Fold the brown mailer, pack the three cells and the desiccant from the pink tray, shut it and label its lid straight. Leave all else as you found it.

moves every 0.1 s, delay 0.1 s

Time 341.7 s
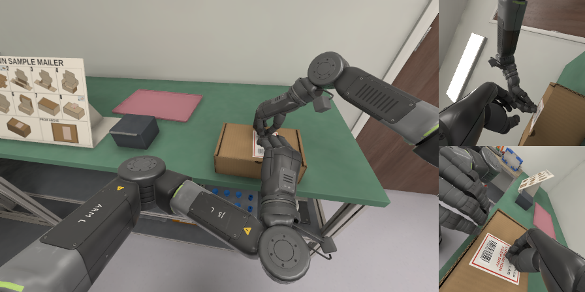C544 R535587352499600500403499525000t513550622i520551625m504552625r487551622l472553609e599551285 L531577325485543589460579454013t515467624i521440625m504439625r487439622l473437610e458580308 E509534

R500503499500496499500
R499499497500493499500
R498499491499494499500
R496499484i499482491
R495499478500499500500
R495500476e514499491
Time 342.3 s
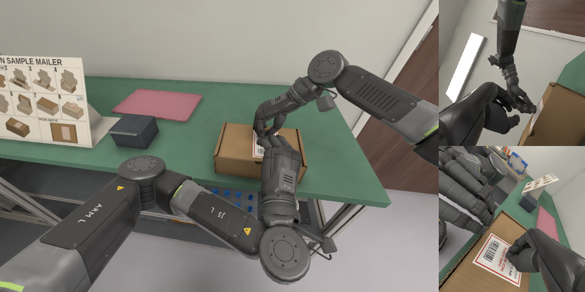C544 R535587349500600499402500518000t513550622i521552625m504552625r487551622l472553609e600551284 L531577325485544589460579454013t515467624i521440625m504439625r487439622l473437610e458580307 E509534

R495500476
R496500478
R496502485
R498504492
R499505497
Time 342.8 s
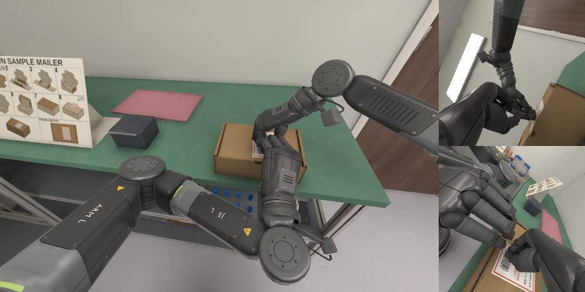C544 R533587339500600500402500518000t513551622i522551625m504552625r487551622l472553609e606552280 L531577325485543589459579454013t515467624i521440625m504439625r487439622l473437610e458580307 E509534

hold
R499501499
R499496499
R499489500
R503481501t506525485i497484492 L497498499499501499500t500503500i500497500m500498500r500498500l500497500
R519469501500502500500t505517491i498489495m500494497r500502500l500502500 L489491501491504494500t500505500i500495500m500496500r500496500l500495500e484512497
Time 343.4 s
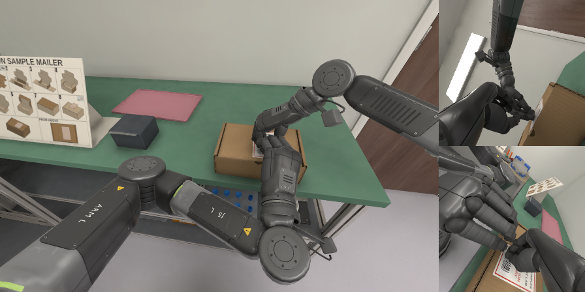C544 R533586338500600500402500518000t513551622i522551625m504552625r487551622l472553609e606551280 L531577325485544589459579454013t515467624i521440625m504439625r487439622l473437610e458580307 E509534

R537461501501505501500t503501499i498496498m500499499 L478483503481507489500t500502500i500498500m500498500r500498500l500498500e471518496
R549465501501510503500t501484502i498508500m500507500r500508500l500506500 L471478506476509486500t500506500i500494500m500494500r500494500l500494500
R549475500501512504500t502489502i499503500m500502500r500503500l501503500e526493475 L470478505475509486500t500502500i500498500m500498500r500498500l500498500
R546483500501513504500t502485503i500507501m500507501r500507500l501506500e525496474 L472480506477509487500t500507500i500493500m500493500r500493500l500493500
R541485500501512503500t501493502i500504501m500503501r500503500 L474481505478508487500t500502500i500498500m500498500r500498500l500499499
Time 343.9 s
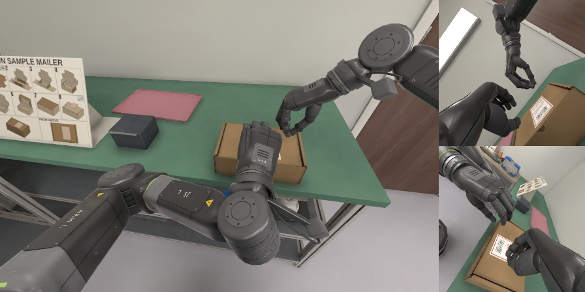C544 R547573339497600501404497526000t513545622i522554625m504555625r487556622l472557609e614546273 L524572326500565576465572439023t515472625i521434625m504434625r487433622l473431610e446586306 E509534

R532489499501510503500t500490501i500509500m500509500r500508500l500509500 L479485503483507490500t500507500i500494500m500494500r500494500l500494499
R522492500501507502500t500488500i499512500m500512500r500511500l500511500 L485489502488505492500t500506500i500494500m500494500r500494500l500494500
R511495499501504501500t500485500i500515500m500513500r500511500l500511500 L492494501493503496500i500495500
R504498499500502500500i500511500m500511500r500510500l500511500 L496497500l500498500
Rr500507500
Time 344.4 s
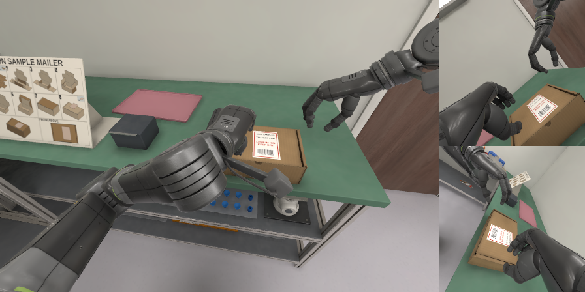C544 R564567340492600504410491542029t515525624i521570626m504569625r487569622l473571609e621546265 L515566327521583552468556424040t515481624i521425626m504425625r487425622l473422609e437588304 E509534

hold
hold
hold
hold
hold
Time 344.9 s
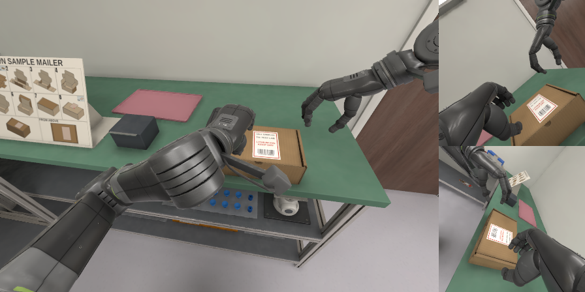C544 R564567340492600503410491543041t515519625i521575626m504575625r487576622l473578609e621546264 L514566327521583551468556423042t515481624i521425626m504424625r487424622l473423609e437587304 E509534

hold
hold
hold
hold
hold
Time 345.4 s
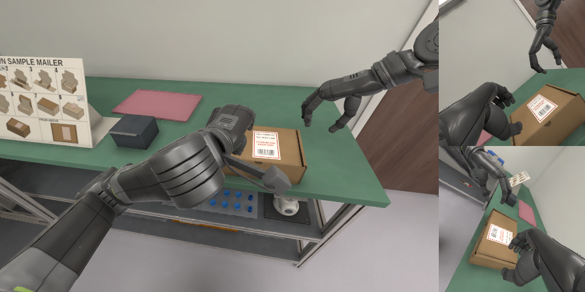C544 R564567340492600503410491543041t515519625i521575626m504575625r487576622l473578609e621546264 L514566327521583552468556423042t515481624i521425626m504424625r487424622l473423609e437587304 E509534

done
